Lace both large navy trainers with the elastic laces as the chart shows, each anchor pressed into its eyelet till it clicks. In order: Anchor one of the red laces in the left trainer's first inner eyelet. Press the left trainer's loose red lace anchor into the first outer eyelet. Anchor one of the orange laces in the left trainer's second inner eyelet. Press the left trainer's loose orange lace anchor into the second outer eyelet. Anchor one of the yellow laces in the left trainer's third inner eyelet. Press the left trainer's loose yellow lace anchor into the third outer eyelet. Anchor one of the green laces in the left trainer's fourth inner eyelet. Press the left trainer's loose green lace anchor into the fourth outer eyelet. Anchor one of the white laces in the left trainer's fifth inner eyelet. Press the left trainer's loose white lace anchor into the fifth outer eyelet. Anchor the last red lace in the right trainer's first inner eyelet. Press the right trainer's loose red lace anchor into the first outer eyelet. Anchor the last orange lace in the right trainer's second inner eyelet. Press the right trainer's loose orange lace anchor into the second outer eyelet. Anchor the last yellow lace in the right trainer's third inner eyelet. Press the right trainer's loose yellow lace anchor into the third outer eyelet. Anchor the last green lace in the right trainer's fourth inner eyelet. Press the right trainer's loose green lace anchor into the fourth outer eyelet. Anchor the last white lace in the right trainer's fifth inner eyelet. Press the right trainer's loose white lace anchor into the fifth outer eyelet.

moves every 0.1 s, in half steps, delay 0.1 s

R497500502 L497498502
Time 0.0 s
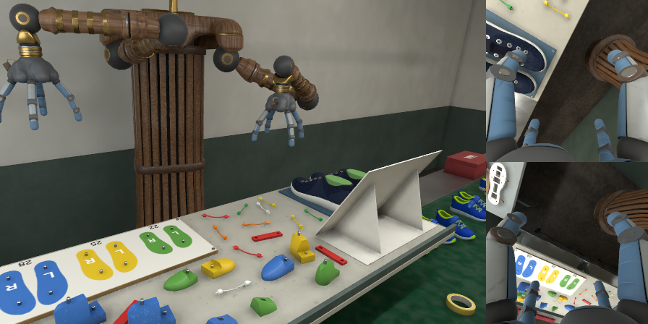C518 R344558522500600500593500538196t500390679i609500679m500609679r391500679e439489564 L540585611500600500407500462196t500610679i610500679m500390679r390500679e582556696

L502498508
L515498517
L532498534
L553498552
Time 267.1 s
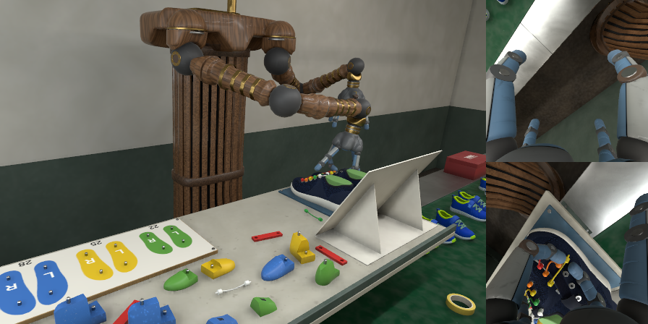C518 R605622605479598495560509420013t500484663i644500660m501516662r354500658e535540549 L639585703500600500421500438196t500610679i610500679m500390679r390500679e580556778

hold
Rm498501501
hold
Rt500504500i502500498m498498501
Rt500505500m499496501
Rt500505500
Rt500505500m499495500
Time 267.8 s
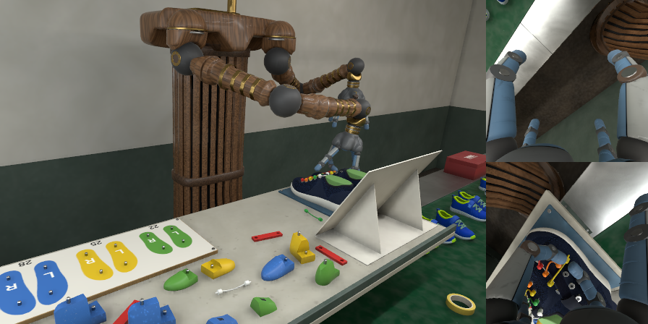C518 R605622605479598495560509421008t500487663i643500660m501515663r354500658e535540549 L639585703500600500421500438196t500610679i610500679m500390679r390500679e580556778

R496500500t500505500m498495500
Rt500502498m498497497r501500501
Rt500503495i500499500m498493493r506500505
Rt500505494i495500504m498490491r508500506
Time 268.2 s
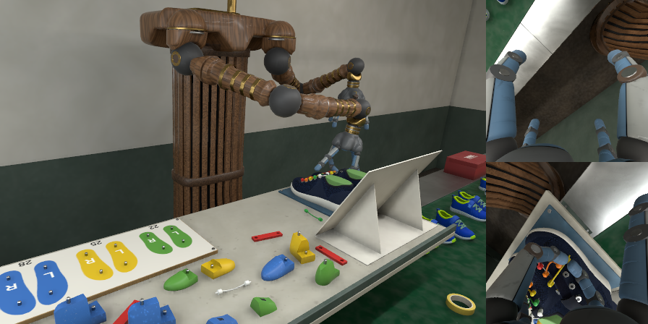C518 R605622605479598495560509420004t500489665i643500660m502513665r354500658e535540549 L639585703500600500421500438196t500610679i610500679m500390679r390500679e580556778

Ri492500506m498491493r508500506
Ri492500506r508500506
Ri495500504r508500506
Ri499500501r508500505
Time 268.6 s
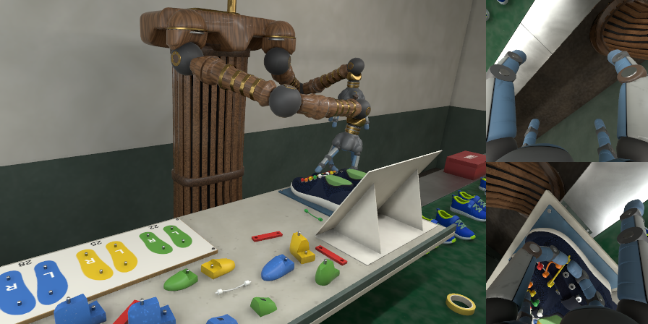C518 R605622605479598495560509420005t500488663i632500669m502513663r363500665e535540549 L639585703500600500421500438196t500610679i610500679m500390679r390500679e580556778

Rr508500505
Ri499500500r508500505
Rr508500505
Rr509500504
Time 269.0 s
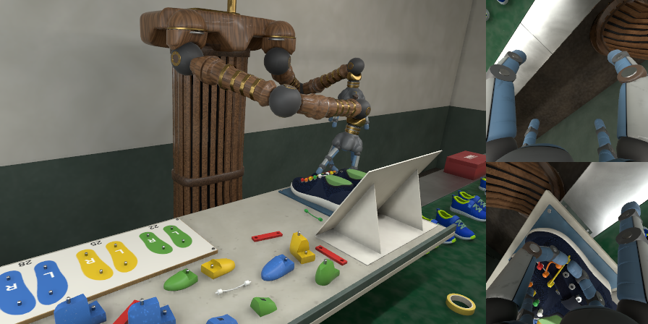C518 R605622605479598495560509420005t500488663i630500670m502513663r372500671e535540549 L639585703500600500421500438196t500610679i610500679m500390679r390500679e580556778

R496496500i503500498m498492494r507500504
R497492502498500501500t500505496r506500503
R498484504489498502500
R499478505481494504500m499493495e532468537
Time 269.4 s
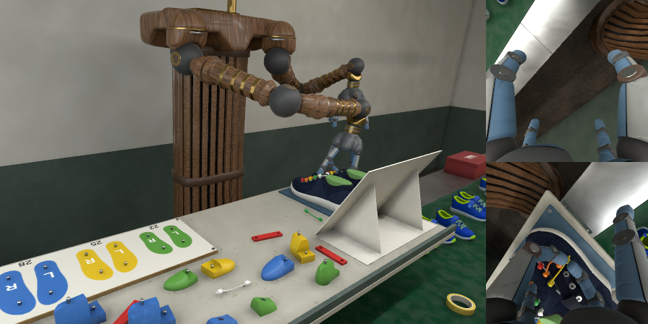C518 R605622605479598495560509420005t500488663i624500674m502513663r382500676e535540549 L639585703500600500421500438196t500610679i610500679m500390679r390500679e580556778

R500476507473490505500t500504497i505500497m499494496r499500499
R500478507469488507500i506500496m499495496r496500498
R498482504469488507500t500503498i507500495m499496497r493500497e540460562
R496486498470486509500i506500495r492500496e538448563
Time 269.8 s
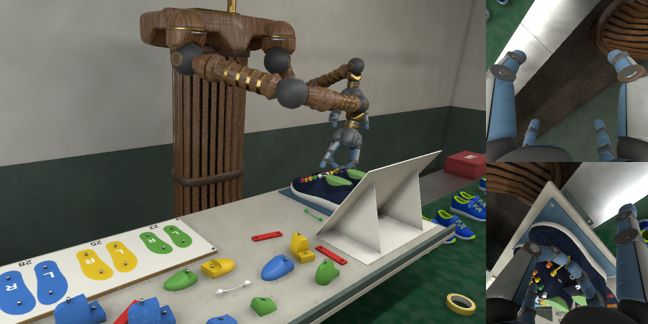C518 R605617605476594476565497424005t500488663i628500672m501513663r383500676e542533558 L639585703500600500421500438196t500610679i610500679m500390679r390500679e580556778

R496488493471484510500i506500495r494500496e537450569
R493492492472482512500t500503497i506500496m499495496r497500498e534460573
R493494492472482512500m499495497r498500499e530468573
R496494493472482512500m499495496e523472573
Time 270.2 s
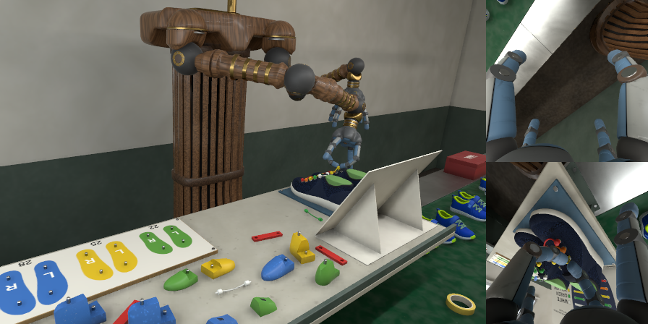C518 R605615603473584453574487434005t500489663i629500671m501513663r375500672e549523571 L639585703500600500421500438196t500610679i610500679m500390679r390500679e580556778

R496494493474484511500t500504497i502500499m500494495r502500501e520490568
R493498492477486509500i498500501m500493495r505500503e513502553
R493502492485490507500m500494496r506500503e508514533
R496500493492496502500t500503498i497500502m499495496e501506518
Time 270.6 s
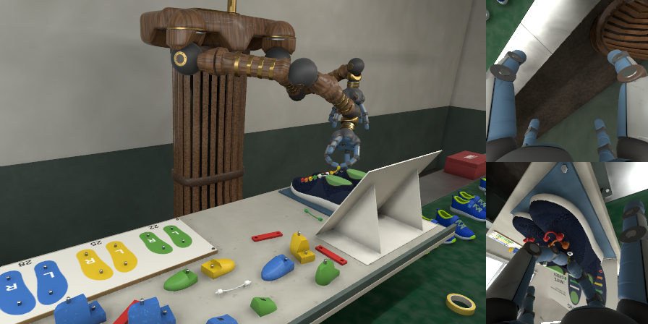C518 R605614601473572437582483445005t500489663i633500668m501513663r375500672e553519583 L639585703500600500421500438196t500610679i610500679m500390679r390500679e580556778

Rt500502498i498500501m499496497r498500499e500504512
Ri499500500r494500497
Ri501500499r492500496
Ri500500499r494500496
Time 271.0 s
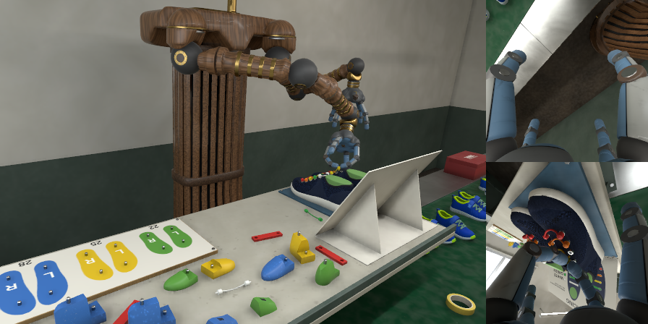C518 R604614600473568432584482449005t500488663i629500670m501513663r377500674e553520584 L639585703500600500421500438196t500610679i610500679m500390679r390500679e580556777

hold
R496500500t500502499i501500500r497500498
R496502500
R496504500
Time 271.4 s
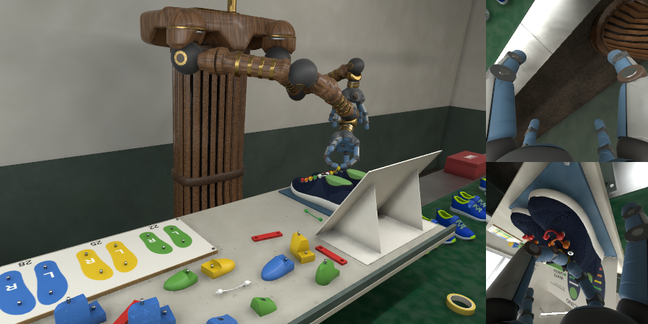C518 R604614600473568432584482449005t500488663i630500669m501513663r371500670e553520584 L639585703500600500421500438196t500610679i610500679m500390679r390500679e580556778

R497502499i501500499r499500499
R497502499i503500498
R497504499
Ri500500499m500496497
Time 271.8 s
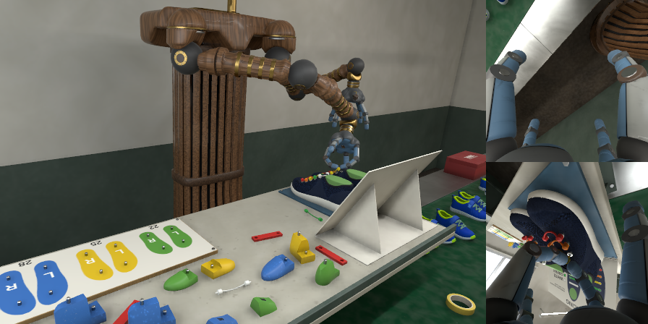C518 R604615600473568432584482449005t500488663i632500669m501513663r369500669e553520585 L639585703500600500421500438196t500610679i610500679m500390679r390500679e580556778

R497502499i501500499m501497498
Ri500500499
R496502500i499500501
R497500502
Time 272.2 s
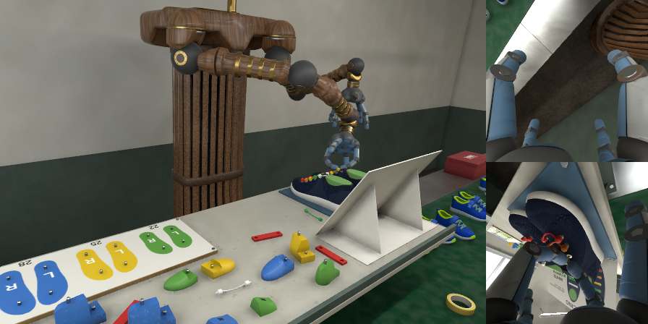C518 R604616600473568432584482449005t500488663i634500667m501513663r369500668e553521585 L639585703500600500421500438196t500610679i610500679m500390679r390500679e580556778

R498500504
R499500503
R499500503
R499500503
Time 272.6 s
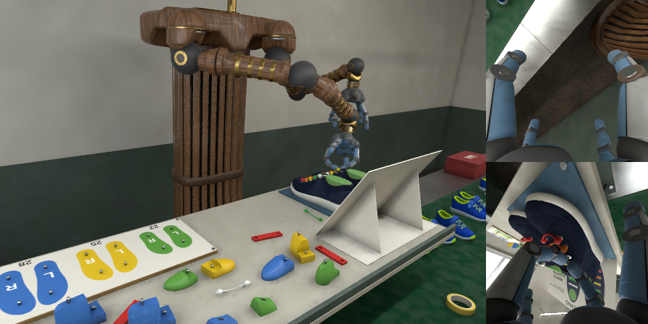C518 R605616600473568432584482449005t500488663i632500669m501513663r369500668e553522585 L639585703500600500421500438196t500610679i610500679m500390679r390500679e580556778

R498500504
hold
hold
hold
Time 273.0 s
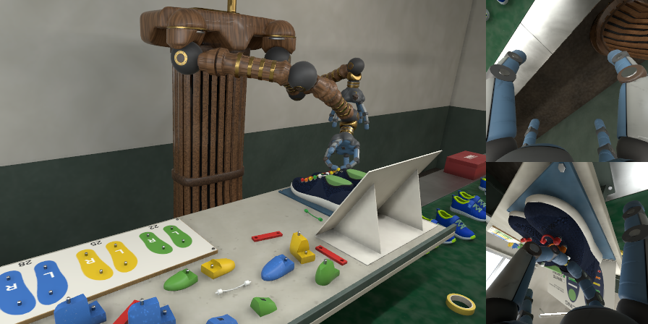C518 R605617601473568432584482449005t500488663i632500669m501513663r369500668e553522586 L639585703500600500421500438196t500610679i610500679m500390679r390500679e580556778

Rt500505497m501494496r501500501
Rt500507495i497500502m501491494r504500503
Ri495500503m501490493r506500504
R497500499i494500504r508500505
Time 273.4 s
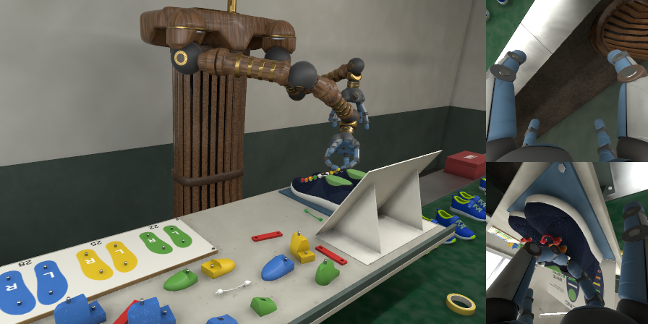C518 R605617601473568432584482449005t500489663i631500670m501513663r371500670e553522586 L639585703500600500421500438196t500610679i610500679m500390679r390500679e580556778

R497502499i494500504m501489492r509500505
R496504498i494500503r508500504
R495506496t500508493i497500501m501487490r506500503
R497508495t500510492i498500501m501485489r504500502
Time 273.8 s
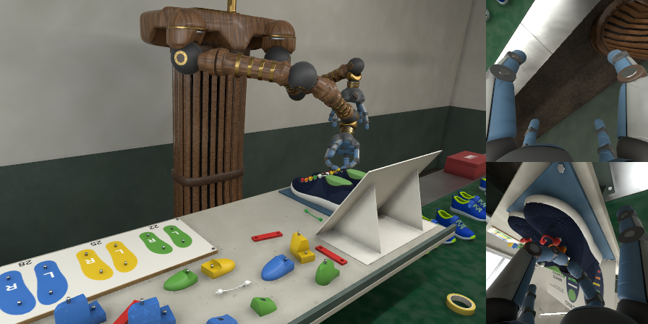C518 R605617601473568432584482449005t500489663i623500674m501513663r381500675e553522586 L639585703500600500421500438196t500610679i610500679m500390679r390500679e580556778

R497508495t500511491i496500502m501483487
R495508496t500512491m499481485
R495508496t500513489i497500501m499479482r501500500
R495508496i498500501m499478481
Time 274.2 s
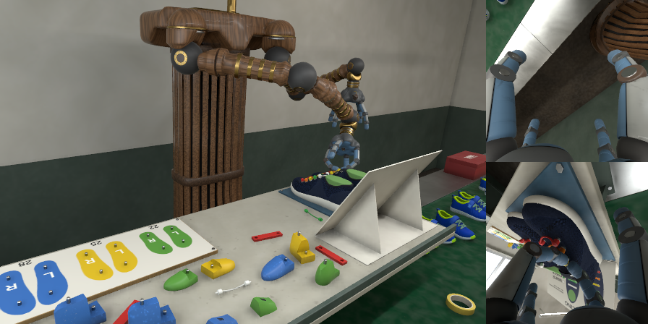C518 R605618600473568432584482449005t500489662i619500676m501513664r384500677e553523586 L639585703500600500421500438196t500610679i610500679m500390679r390500679e580556778

Ri498500501
Rt500513489i497500501
R497498499
hold
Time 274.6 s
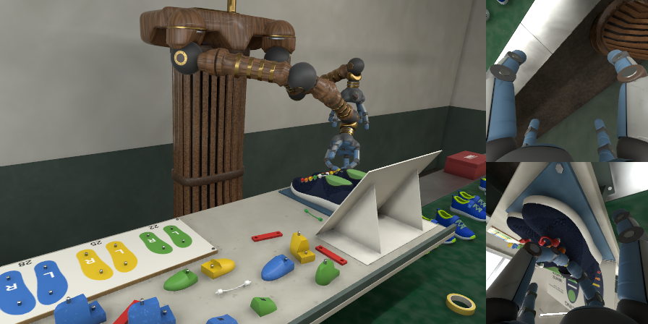C518 R605618600473568432584482449005t500489662i616500677m501514664r384500677e553523586 L639585703500600500421500438196t500610679i610500679m500390679r390500679e580556777

hold
hold
hold
R496498500
hold
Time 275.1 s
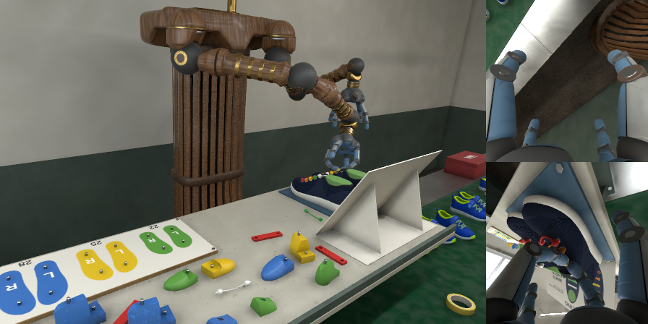C518 R605618600473568432584482449005t500489662i615500677m501513664r384500677e553523586 L639585703500600500421500438196t500610679i610500679m500390679r390500679e580556777

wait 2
Ri501500499m499478482r499500500
R496504498t500508493i511500495m499485488r490500495
R495506496t500500498i521500489m499496495r483500491
R495506496t500495501i519500489m499502499r475500484
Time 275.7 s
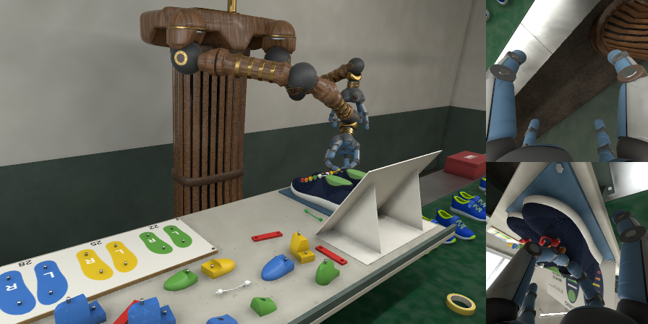C518 R605618600473568432584482449005t500489662i618500676m501513664r382500676e553523586 L639585703500600500421500438196t500610679i610500679m500390679r390500679e580556778

Rt500495501i515500489r481500487
Rt500494502m499503500r487500489
Rt500494503i508500494m500502500
R496500500t500493504m500501500
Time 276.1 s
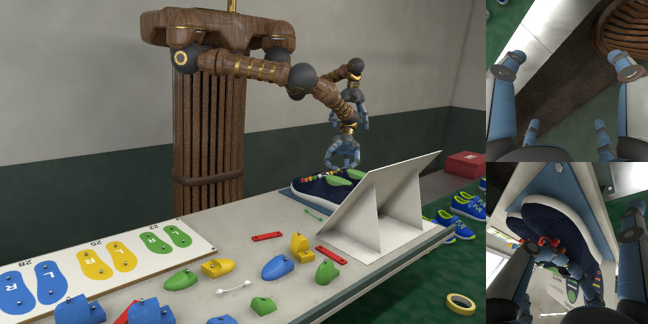C518 R605618600473568432584482449008t500488660i635500667m500515663r358500660e553523586 L639585703500600500421500438196t500610679i610500679m500390679r390500679e580556777

R495496503502498499500t500493505i506500495r498500499
R493492504503498498500t500494506i505500496r500500501
R492488502509498495500t500495505i505500496r500500501
R492486498519496489500t500496504
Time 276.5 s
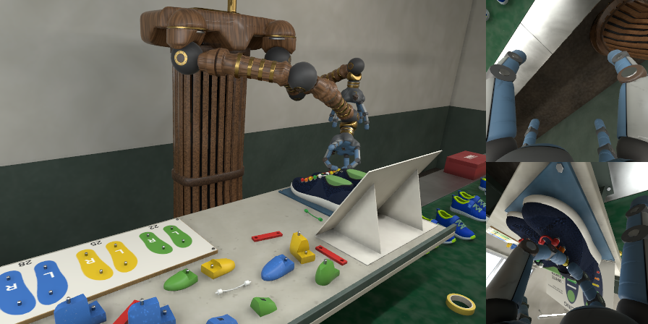C518 R605617600474569433584482449013t500484662i640500663m500516663r353500657e553522585 L639585703500600500421500438196t500610679i610500679m500390679r390500679e580556778

R492484495528494481500t500498502i504500496
R492484495534492479500t500503498e474464411
R492484495534492479500r499500499
R492484498534492479500
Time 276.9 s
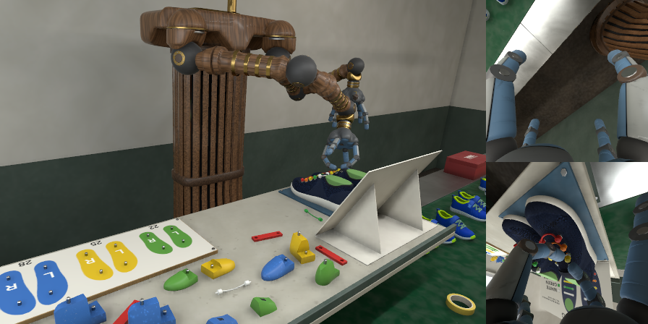C518 R605615600486583446584481450016t500481665i645500659m500516663r355500659e549515568 L639585703500600500421500438196t500610679i610500679m500390679r390500679e580556778

R493484497530494484500t500502499
R495492499518498491500r498500498
hold
hold
